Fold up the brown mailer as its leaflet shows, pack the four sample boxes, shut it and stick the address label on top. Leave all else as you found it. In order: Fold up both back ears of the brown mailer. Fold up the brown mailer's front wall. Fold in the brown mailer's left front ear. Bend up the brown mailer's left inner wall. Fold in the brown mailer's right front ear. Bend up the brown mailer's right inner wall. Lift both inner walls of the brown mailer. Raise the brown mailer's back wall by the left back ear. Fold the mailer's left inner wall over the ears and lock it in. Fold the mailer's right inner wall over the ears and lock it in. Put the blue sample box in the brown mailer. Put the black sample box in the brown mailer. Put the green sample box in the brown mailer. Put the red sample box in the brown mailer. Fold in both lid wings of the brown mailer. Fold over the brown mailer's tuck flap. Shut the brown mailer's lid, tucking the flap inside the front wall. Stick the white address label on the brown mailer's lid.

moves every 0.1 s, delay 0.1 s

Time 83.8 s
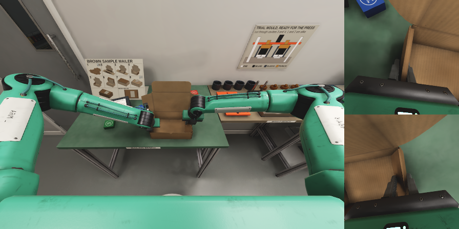C548 R523644360495596528600505500025e611564320 L464652362499587549600500502013e386557322 E500548

R505509504509501496500
R506510505510502496489
R507511506511501497500
R506511507512500499492
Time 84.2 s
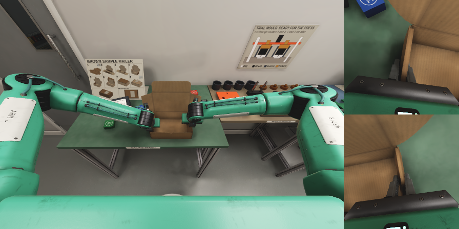C548 R524646361500591542600500499015e609565322 L464652362499587549600500502013e386557322 E500548

R505510506508501499493
R504509504503501499495
R503509504500501499495
R503509504500501499504
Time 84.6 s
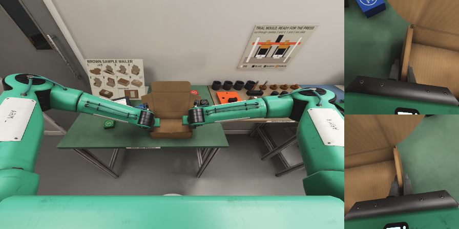C548 R525647362500587550600500500009e610568321 L464652363499587549600500502013e386557323 E500548

R504511504
R505511503
R505509500e500501500
R504510499
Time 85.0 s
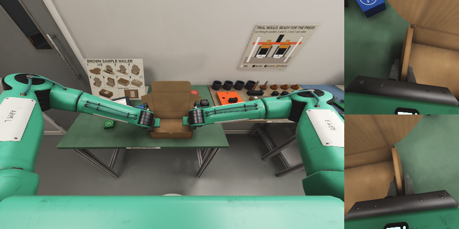C548 R525650363500586550600500500014e610569320 L464652362499587549600500502013e386557322 E500548

R503511500
R504513500
R504515500
R503517500500501499504
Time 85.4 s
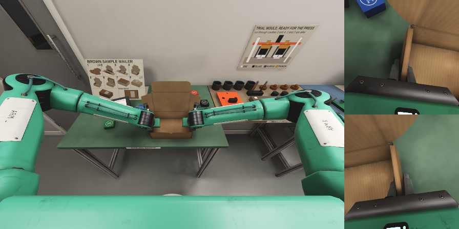C548 R525652363500587550600500499013e610570321 L464652362499587549600500502013e386557322 E500548

R502517501
R502519501
R502520501
hold
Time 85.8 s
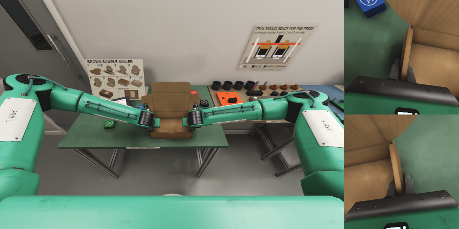C548 R525653363500588548600500499017e609570322 L464652363499587549600500502013e386557323 E500548

R502520502
R502517502
R502505502
R502491501505500499517e501495500
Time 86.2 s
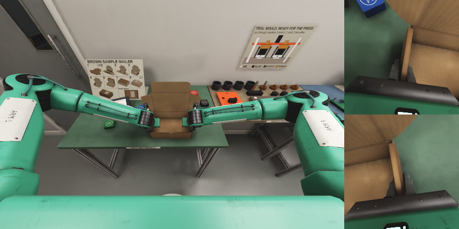C548 R525653363500589546600500499017e609570322 L464652363499587549600500502013e386557323 E500548

R501475495504500499500e505486499
R500461486500500500512e506477498
R500457480494500500500
R500459479489500500503
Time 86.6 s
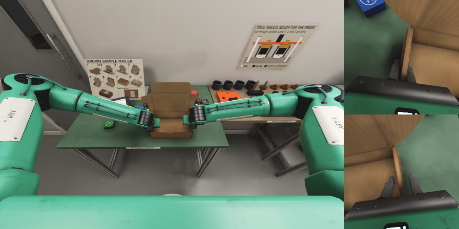C548 R525642358501589546600500499037e611564320 L464652362499587549600500502013e386557322 E500548

R499465481487500500500
R499472485489500500500
R499484491493500500500
R499494496
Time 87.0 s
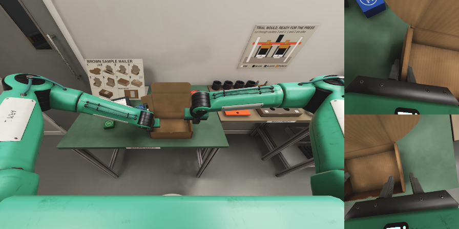C548 R525628352500595532600500499040e613556319 L464652362499587549600500502013e386557322 E500548

hold
hold
L497500505502501500500
L496491507502501500521
R499499500 L497476500501501500500
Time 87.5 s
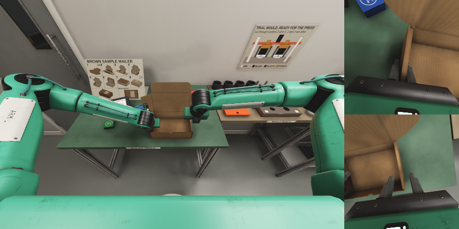C548 R525628351501595531600500499040e614555319 L464652362499587548600500501013e386557321 E500548

L499462487498501500521
L500457479493500500500e493470493
L501459478488500500500
L501465481487500501500
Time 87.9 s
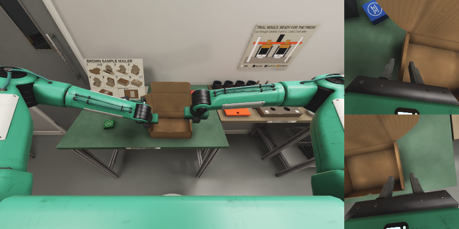C548 R525628351501595531600500499040e614555318 L463639358500589545600500501038e382548318 E500548

L500472484489500500500
L500484490494500500500
L500494496498500500503
hold
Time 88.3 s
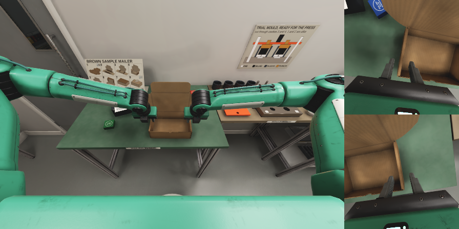C548 R525628351501595531600500499040e614555318 L463627352500595532600500501038e380540315 E500548

hold
hold
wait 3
L499500498
hold
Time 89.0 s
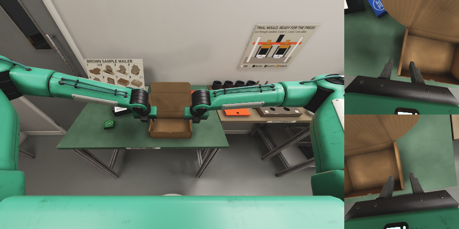C548 R525628351501595531600500499040e614555318 L463627352500595532600500501041e380540316 E500548

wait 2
R500500498 L500499498
R500500495 L500499495 B503500500
R500500491 L500499492 B508500500
R500500490 L500500490 B511500500
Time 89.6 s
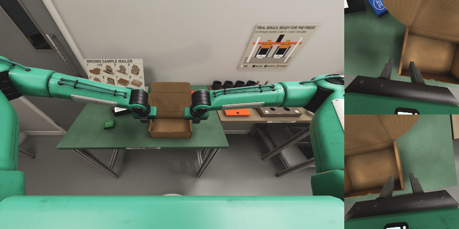C548 R525628350501595531600500499040e614555319 L463627352500595532600500501041e380540316 E500548

R500500489 L500501489e499497499 B512500500
R500499487 L499500487 B512500500
R500498487e499498500 L500498487 B511500500
R500499490 L500499490 B509500500
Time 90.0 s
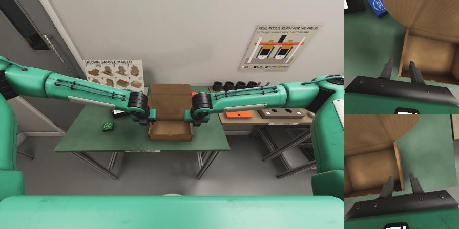C548 R525628345500595531600500499040e614555317 L463627347500595532600500501041e379539314 E500548

L500499494
hold
hold
hold
